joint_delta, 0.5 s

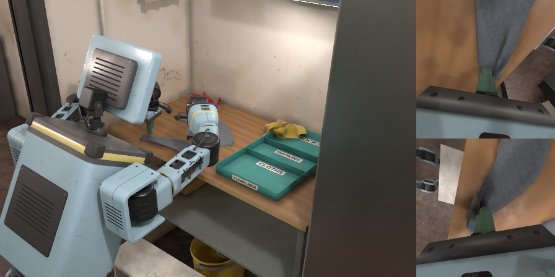R joints 122 0 -84 51 -86 94 -68, 607 15 35, -6 9 -99, 87 49 -1, 0. L joints 121 36 -85 75 -96 103 -40, 609 282 37, -3 14 -99, -98 -21 0, 0. Torso joints 368. Base. Camera -620 -1073 969, 68 56 -47, 63 -77 0

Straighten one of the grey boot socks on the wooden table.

R480507492508490480497514 L479501494502489479502514 B500500500
